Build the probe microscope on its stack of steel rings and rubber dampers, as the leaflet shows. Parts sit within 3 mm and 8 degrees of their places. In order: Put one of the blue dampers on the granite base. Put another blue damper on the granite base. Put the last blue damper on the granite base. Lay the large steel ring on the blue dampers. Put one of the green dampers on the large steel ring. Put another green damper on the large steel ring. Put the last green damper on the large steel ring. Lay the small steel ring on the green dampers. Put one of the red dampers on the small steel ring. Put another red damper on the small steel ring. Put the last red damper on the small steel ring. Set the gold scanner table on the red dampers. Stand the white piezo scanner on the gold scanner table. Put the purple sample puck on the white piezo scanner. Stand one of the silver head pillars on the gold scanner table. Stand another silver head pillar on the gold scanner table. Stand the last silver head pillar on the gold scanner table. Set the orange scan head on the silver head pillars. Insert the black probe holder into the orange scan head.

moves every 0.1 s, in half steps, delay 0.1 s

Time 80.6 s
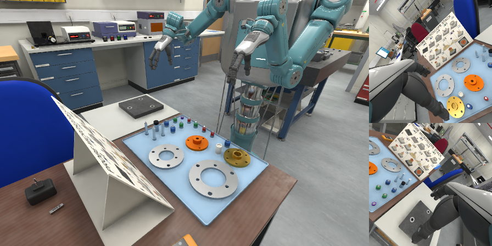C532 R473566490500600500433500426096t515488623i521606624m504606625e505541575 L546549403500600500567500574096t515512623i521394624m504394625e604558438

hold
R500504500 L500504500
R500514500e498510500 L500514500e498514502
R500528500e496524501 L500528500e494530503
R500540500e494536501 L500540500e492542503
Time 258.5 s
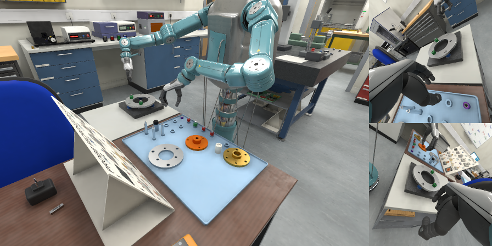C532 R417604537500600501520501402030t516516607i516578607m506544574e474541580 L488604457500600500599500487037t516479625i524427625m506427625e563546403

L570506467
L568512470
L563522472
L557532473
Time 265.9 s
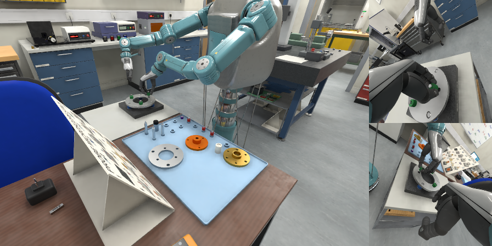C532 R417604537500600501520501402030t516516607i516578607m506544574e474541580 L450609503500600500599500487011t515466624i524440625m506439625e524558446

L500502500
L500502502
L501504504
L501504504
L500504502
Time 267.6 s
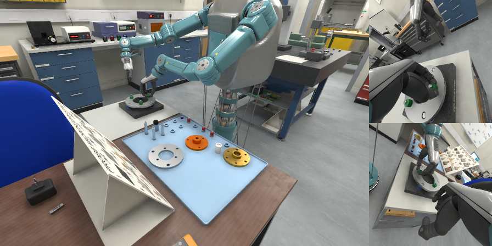C532 R417604537500600501520501402030t516516607i516578607m506544574e474541580 L450613504500600500599500487011t515466624i524441625m506439625e524559447

hold
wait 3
Lt501488496i499505498m500506497
Lt500497499i500502499m500502499
Lt500501500i500499500m500499500
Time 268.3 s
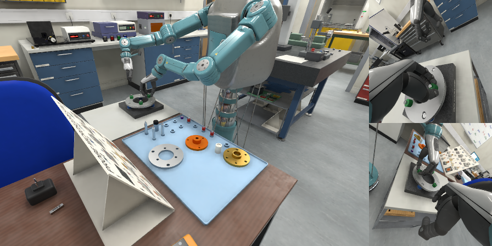C532 R417604537500600501520501402030t516516607i516578607m506544574e474541580 L450613504500600500599500487011t515466624i524441625m506439625e524559447

L500500502t500501500i500499500m500499500
Lt500501500i500498500m500498500
Lt500502500i500497500m500497500
Lt500507500i500493500m500493500
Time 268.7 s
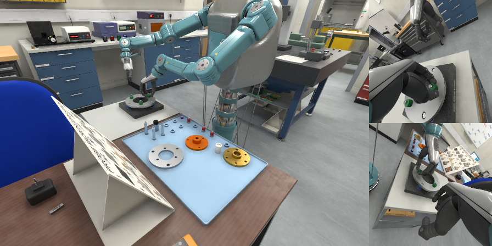C532 R417604537500600501520501402030t516516607i516578607m506544574e474541580 L450612504500600500599500487015t514468624i524439625m506437625e524559447

Lt501511500i500489500m500489500
Lm500492500
hold
Lt500502500
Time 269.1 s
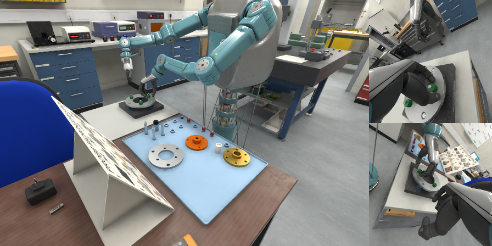C532 R417604537500600501520501402030t516516607i516578607m506544574e474541580 L450613504500600500599500487034t515477624i524429625m506428625e524559447

hold
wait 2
R502500498 L500496500
R505498495500500498500 L500490500
R507498495499500496500 L500482500
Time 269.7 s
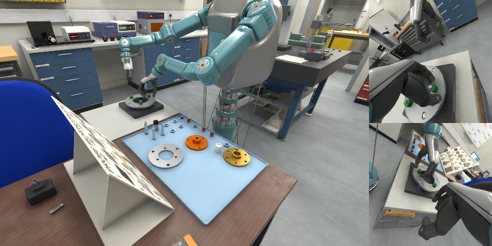C532 R417604536500600501520501402030t516516607i516578607m506544574e474541580 L450612504500600500599500487037t515480624i524427625m506427625e524559447

R507496495 L500476498
R507496493501500496500 L500472498
R509498493501500496500 L500472500
R511496490501500496500 L500480500
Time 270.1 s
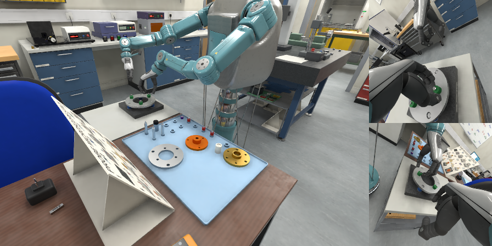C532 R419603535503600501520500402030t516516607i516578607m506544574e474541580 L450607504500600500599500487037t515480624i524427625m506427625e524558446

R511496494499500496500 L502488498500502500500
R511494492499500496500 L501492496500508502500
R513494492501500494500 L501492494498516502500
R515494490501498494500 L501490492496522503500
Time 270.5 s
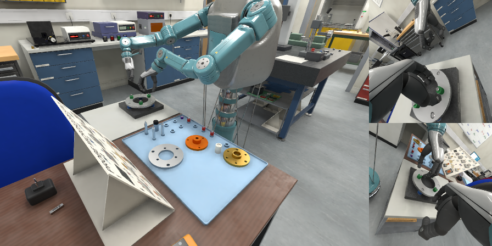C532 R421602534506600501520500402030t516516607i516578607m506544574e474542581 L450604503499600500599501483037t515480624i524427625m506427625e523557444

R515494490499498494500 L500488490495526505500
R513496490499500494500 L501488492497528505500
R513496490501500494500 L500488490497528505500
R512494488501500496500 L500488488497530505500
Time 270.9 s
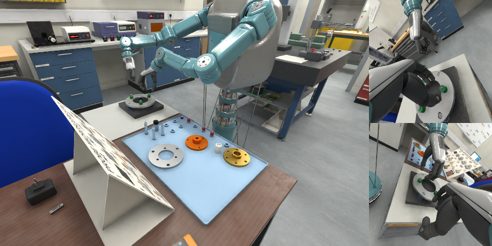C532 R424601532510599501521499402030t516516607i516578607m506544574e475543581 L450602501496600497594503465037t515480624i524427625m506427625e524555440

R513494490501500496500 L500490486495532505500
R513494490499500494500 L500490486495532505500
R513494490499500494500 L500490484495532507500e498474470
R513496490501500494500 L499492482497532507500
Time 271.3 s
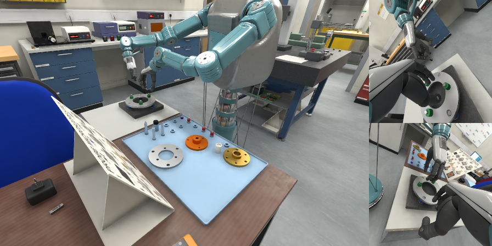C532 R427600529514599502521499402030t516516607i516578607m506544574e475544580 L450599498491599495583505445037t515480624i524427625m506427625e524551434

R513496490501500494500 L499492482497534505500
R515496490499500494500 L499492482495534505500
R515496490499500494500 L499494482495532505500
R513496490501500494500 L499494482495532505500
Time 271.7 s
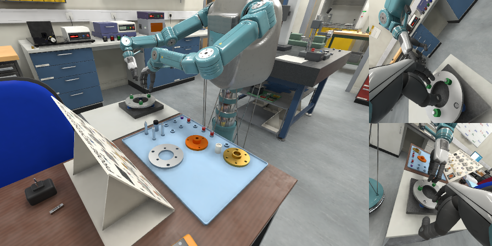C532 R430599527518598502521498402030t516516607i516578607m506544574e475544580 L450598494485599494567506426037t515480624i524427625m506427625e523546429

R513494490 L500494484495532505500
R511494490499498496500 L499496482495532507500
R511496492499500494500 L500500484497530505500
R511494492 L500498486497528505500
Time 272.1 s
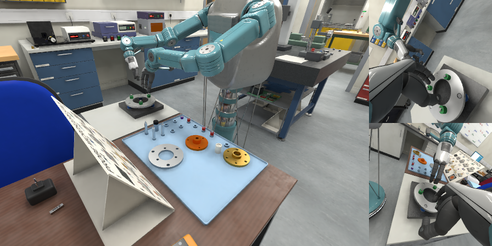C532 R433598525521598502521498402030t516516607i516578607m506544574e476545580 L450597491480598495548505412037t515480624i524427625m506427625e523542426

R511496492501500496500 L500498486497526505500
R509496495501498496500 L500498486497524505500
R509496493 L500500486496522503500
R507498495499500496500 L500500488496520503500
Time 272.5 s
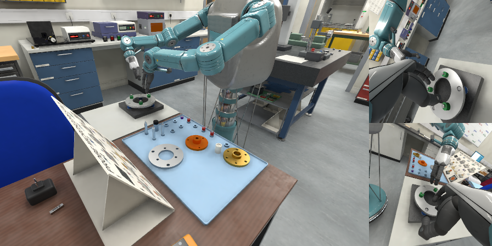C532 R435597524524597503522498402030t516516607i516578607m506544574e476545579 L449596488476597496531504405037t515480624i524427625m506427625e523541425

R506500497 L500500490496516503500
R504498497 L499500494498510502500
hold
hold
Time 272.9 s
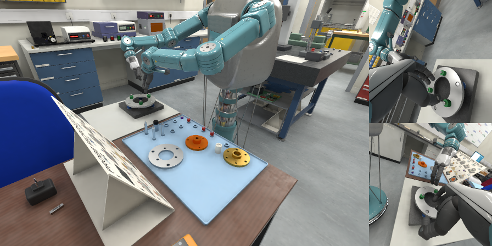C532 R436597523526597503521497402030t516516607i516578607m506544574e476546579 L449596486474596497521503402037t515480624i524427625m506427625e523541425

hold
Lt500501500i499498501m500501500
Lt500508502i498490503m500509496
Lt500519501i496480502m499522480
Lt500524500i493474499m500528461
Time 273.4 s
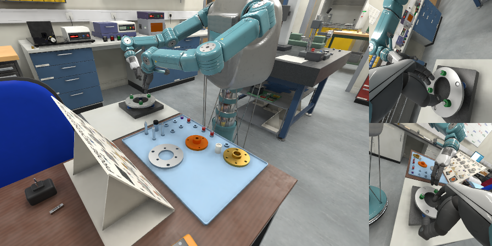C532 R436597523526597503521497402030t516516607i516578607m506544574e476546579 L449596486474596497521503402042t515484625i523421627m506432623e523541425

Lt500524498i494478497m500520456
Lt500517497i495486496m501508470
Lm501502489
Lm500500496
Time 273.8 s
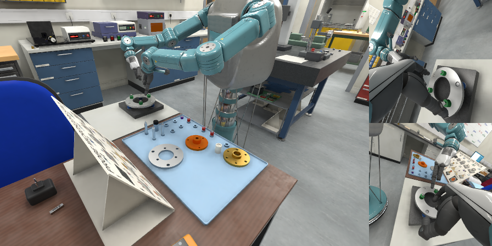C532 R436597523526597503521497402030t516516607i516578607m506544574e476546579 L449596486474596497521503402068t515510624i516397625m506456577e523541425

hold
Li500496499
Lm500500499
hold
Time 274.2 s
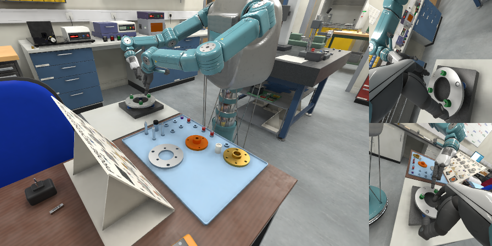C532 R436597523526597503521497402030t516516607i516578607m506544574e476546579 L449596486474596497521503402070t515512623i515397625m506456575e523541425

hold
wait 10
B500501503
B501504512
B503508525
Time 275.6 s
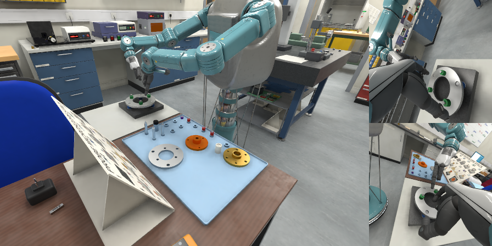C532 R436597522526597503522497403030t516516607i516578607m506544574e476546579 L450596485474596497522503402071t515512623i515394624m506457575e523541424

B505513538
B506517549
B507520558
B507522565
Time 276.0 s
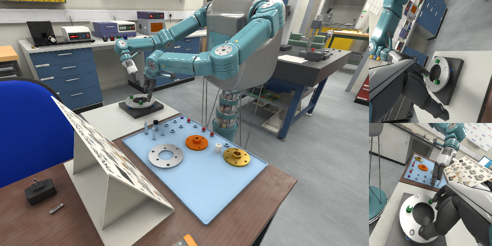C532 R438597498525597506534497406030t516516607i516578607m506544574e471546562 L456597464474596494534503406071t515512623i515394624m506457575e535541414

B507524571
B508526575
B508526575
B508525573
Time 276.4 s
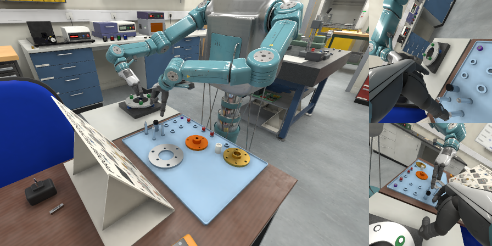C532 R448597458523597512554497416030t516516607i516578607m506544574e467546529 L473596428476596488554503416071t515512623i515394624m506457575e560541397

B507524569
B507522564
B506519555
B505515545
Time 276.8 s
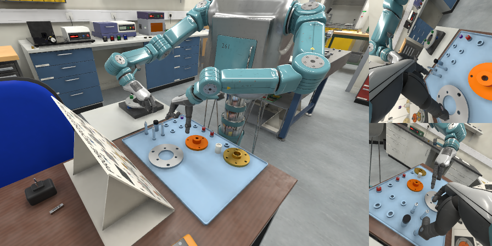C532 R466597423520597516570497429030t516516607i516578607m506544574e470546495 L497596399479596484570503429071t515512623i515394624m506457575e589541386

B504511534
B502507521
B501503508
hold
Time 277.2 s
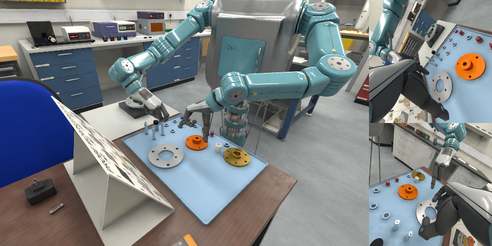C532 R476597409519597518576497435030t516516607i516578607m506544574e474546478 L509597388481596482576503435071t515512623i515394624m506457575e604541383

hold
hold
hold
hold
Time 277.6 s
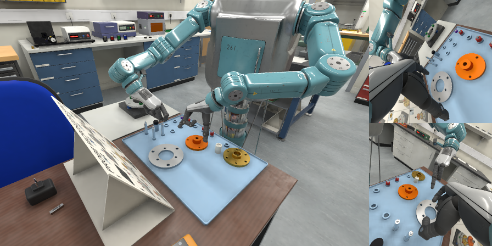C532 R476597409519597518576497435030t516516607i516578607m506544574e474546478 L508596388481596482576503435071t515512623i515394624m506457575e604541383

hold
L500498500
R500498500e494510503 Le501504496
Re491520505 Le503510491
Re487526508 Le502514488
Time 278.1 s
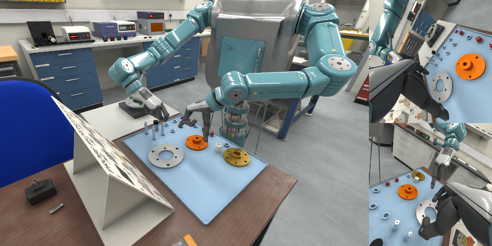C532 R476596409519597518576497435030t516516607i516578607m506544574e474546478 L508596388481596482576503435071t515512623i515394624m506457575e604541383

Re485528506 L498496500e502514486
R500498500e485532506 Le502518486
Re482536505 L500498500e502522484
R500498500e482538505 Le503524481
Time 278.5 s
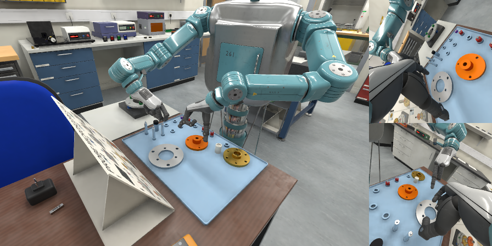C532 R476596409519597517576497435030t516516607i516578607m506544574e471552480 L508596388481596482576503435071t515512623i515394624m506457575e605544380

Re480540503 Le501524482
Re482540501 Le499524480
Re482540501 Le499526480
Re482538499 Le499526480
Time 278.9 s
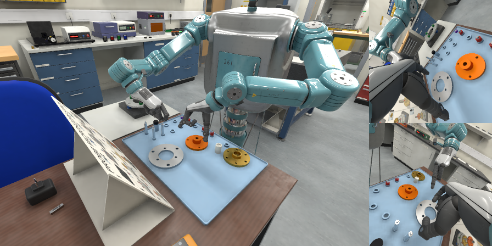C532 R476596409518597517576497435030t516516607i516578607m506544574e467561480 L508596388481596482576503435071t515512623i516394624m506457575e605549376

Re481538497 Le497526482
Re483538494 Le497526482
Re485536494 Le497526482
R500500500e485530494 L500500500e496522484
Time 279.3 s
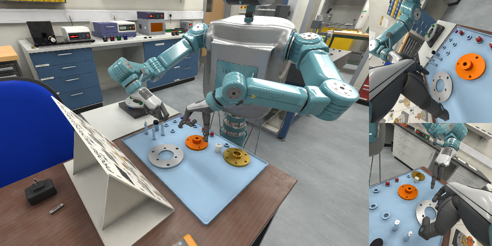C532 R476596409519597517576497435030t516516607i516578607m506544574e463569480 L508596388481596482576503435071t515512623i515394624m506457575e605555372

R500502500e487526496 L500502500e496520486
Re491520495 Le497516490
R500502500e493516495 Le497512492
R500502500e495512497
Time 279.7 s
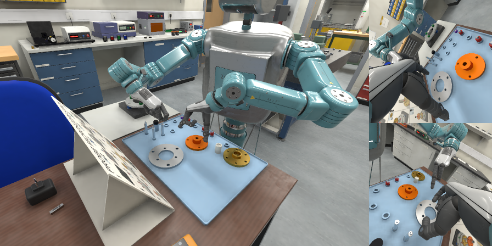C532 R476596409519597517576497435030t516516607i516578607m506544574e460575479 L508596388481596482576503435071t515512623i515394624m506457575e604559369

Re498508498 L500502500
hold
hold
hold
hold
